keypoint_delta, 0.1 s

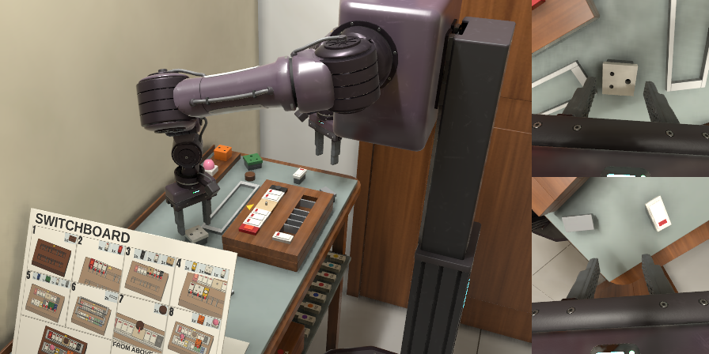R 157 819 1409, 0 100 0, -57 0 82, 53. L -181 862 1158, 0 100 0, -81 0 -59, 60. Base. Camera 935, -1 53 85, 100 1 0

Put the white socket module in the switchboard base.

R500500500 L501507500
